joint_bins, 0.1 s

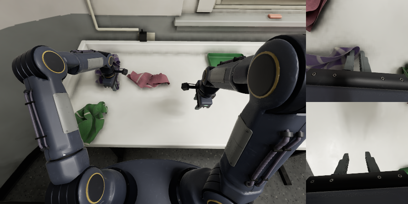R joints -49 30 -55 118 8 33 -98, 426 -211 102, 18 0 -98, 98 -1 18, 40. L joints 5 53 4 75 -29 52 -83, 592 228 13, 6 -1 -100, -99 14 -6, 12. Torso joints 529. Base. Head 0 56. Camera 44 0 681, 56 0 -83, 0 -100 0

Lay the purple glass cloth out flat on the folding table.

128 128 128 128 128 128 128 92 128 127 127 130 128 124 130 18 128 128 128 128 128 128
